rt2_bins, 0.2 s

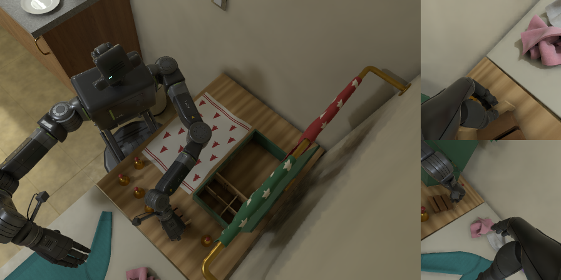R 520 -381 1062, 0 0 -100, 85 52 0, 96, tips 15 -12 123, 21 106 124, 4 106 125, -13 107 122, -28 104 102. L 632 -90 823, 0 0 -100, -100 -6 0, 0, tips 16 -40 125, 25 -54 126, 6 -55 125, -10 -40 63, -21 -39 57. Base. Camera 784 -97 2052, -32 28 -91, 54 84 7

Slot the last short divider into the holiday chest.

0 128 128 128 128 128 128 0 128 128 128 128 128 128 128 128 128 128 128 128 128 128 128 128 128 128 128 128 128 255 127 129 129 128 129 127 128 128 128 128 128 127 129 128 127 128 128 128
